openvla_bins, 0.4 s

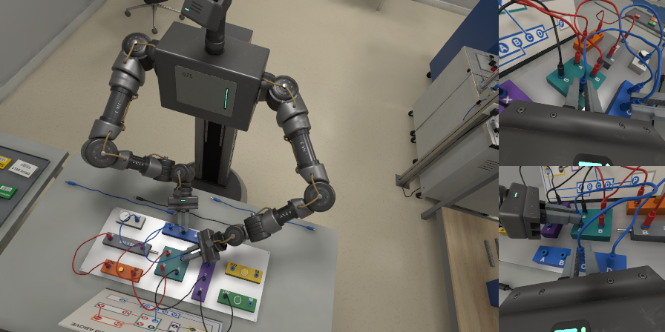R -249 235 1122, 1 100 -4, -98 0 -20, 12. L -230 323 1071, -90 41 17, -28 -83 48, 12. Base. Camera 1986, 16 -54 -83

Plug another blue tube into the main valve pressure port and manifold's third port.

127 132 135 128 128 128 1 127 132 135 128 128 128 0 128 128 128
